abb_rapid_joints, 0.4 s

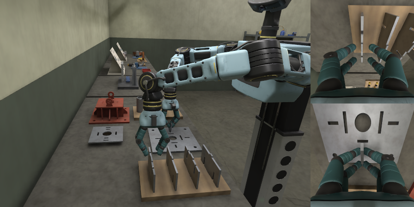R joints 83 34 -103 101 85 -68 68, 440 -74 46, -2 13 -99, 100 0 -2, 0, tips 19 -7 129, 19 8 130, -19 8 130, -19 -8 130. L joints 104 30 -122 70 100 -78 36, 577 262 125, 0 21 -98, -100 0 0, 28, tips 19 22 131, 19 -22 131, -19 -22 131, -19 22 131. Torso joints 737. Base. Camera 659 820 498, -14 -93 -35, -99 14 3
T_ROB_R: MoveAbsJ [83.5,33.6,-103.2,100.8,85.2,-68.3,67.8], vmax, fine, tool0;
T_ROB_R: g_MoveTo 0.0;
T_ROB_R: Set_thumb [18.6,-7.4,129.2];
T_ROB_R: Set_index [18.6,8.0,129.9];
T_ROB_R: Set_middle [-18.6,7.8,129.8];
T_ROB_R: Set_ring [-18.6,-7.6,130.1];
T_ROB_L: MoveAbsJ [103.8,30.3,-122.0,70.3,100.2,-78.0,35.7], vmax, fine, tool0;
T_ROB_L: g_MoveTo 27.6;
T_ROB_L: Set_thumb [18.6,22.2,131.2];
T_ROB_L: Set_index [18.6,-21.6,131.2];
T_ROB_L: Set_middle [-18.6,-21.7,131.2];
T_ROB_L: Set_ring [-18.6,21.6,131.2];
Set_torso [736.6];
Set_base [0.0,0.0,0.0];

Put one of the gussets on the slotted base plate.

T_ROB_R: MoveAbsJ [82.2,32.6,-103.8,99.2,84.4,-67.4,67.4], vmax, fine, tool0;
T_ROB_R: Set_thumb [18.6,12.6,117.9];
T_ROB_R: Set_index [18.6,-23.0,109.0];
T_ROB_R: Set_middle [-18.6,-23.2,109.0];
T_ROB_R: Set_ring [-18.6,22.0,110.4];
T_ROB_L: MoveAbsJ [103.5,30.0,-122.0,69.4,100.4,-78.0,35.2], vmax, fine, tool0;
T_ROB_L: g_MoveTo 28.5;
T_ROB_L: Set_thumb [18.6,22.4,131.3];
T_ROB_L: Set_index [18.6,-22.5,131.5];
T_ROB_L: Set_middle [-18.6,-22.5,131.5];
T_ROB_L: Set_ring [-18.6,22.5,131.5];
Set_base [0.1,0.2,0.0];
